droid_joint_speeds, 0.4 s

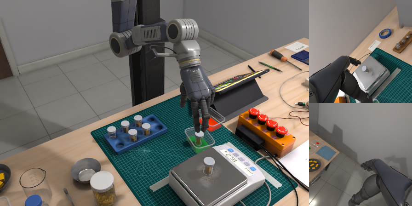R joints 10 84 -67 85 47 -98 62, 553 4 1233, 0 0 -100, 100 0 0, 96, tips 15 -12 123, 21 106 124, 4 106 125, -13 107 122, -28 104 102. L joints 71 3 27 109 13 -75 -21, 94 588 985, 1 3 -100, -24 -97 -3, 96, tips 15 12 123, 24 -103 125, 7 -106 125, -10 -41 66, -21 -39 59. Torso joints 741. Camera 526 1062 1516, -43 -67 -61, -83 55 -1

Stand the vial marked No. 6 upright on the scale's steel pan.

done
